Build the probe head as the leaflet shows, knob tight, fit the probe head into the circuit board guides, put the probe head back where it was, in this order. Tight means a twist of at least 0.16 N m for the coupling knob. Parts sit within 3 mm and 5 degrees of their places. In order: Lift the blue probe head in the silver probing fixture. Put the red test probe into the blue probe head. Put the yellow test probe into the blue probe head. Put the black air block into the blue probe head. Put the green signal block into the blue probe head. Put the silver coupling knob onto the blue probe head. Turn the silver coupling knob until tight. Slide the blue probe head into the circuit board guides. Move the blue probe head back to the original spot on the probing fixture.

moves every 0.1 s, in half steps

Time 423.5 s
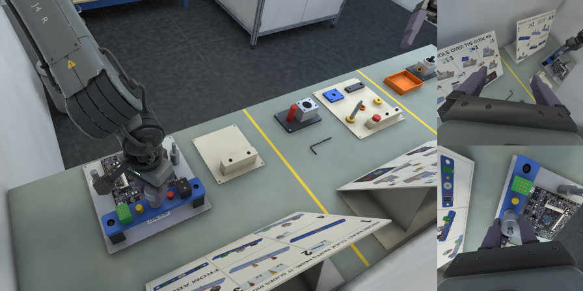C552 R476647325500600500415500553037e430537367 L620585378466566433407485533094e633554495

R500502500
hold
hold
R500498500
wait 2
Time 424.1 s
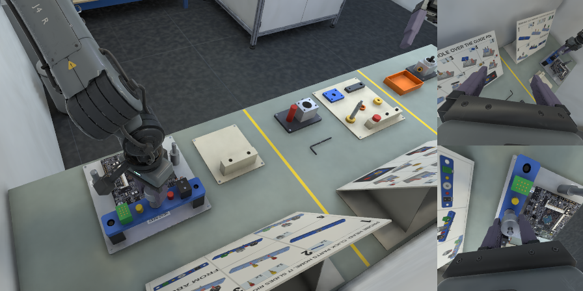C552 R476648325500600500415500553037e430537368 L620585378466566433407485533094e633554495

R501500497
hold
R501504497
R500508500
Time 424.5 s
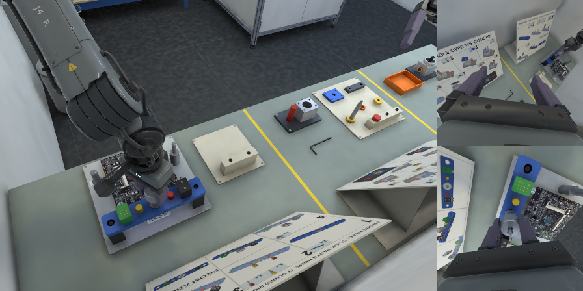C552 R476649325500600500415500553037e430538367 L620585378466566433407485533094e633554495

R500508500
R499506498
R499506498
R500506500
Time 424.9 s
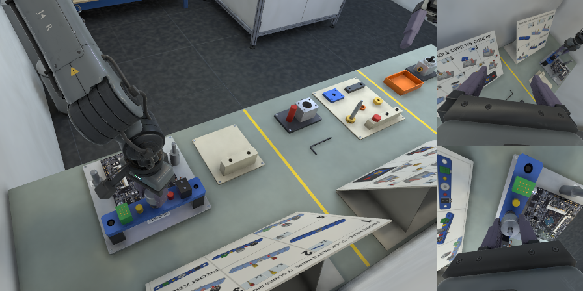C552 R476650325500600500415500553037e431539368 L620585378466566433407485533094e633554495

R500506500
R500506500
R500506500
R501508502
R500500500
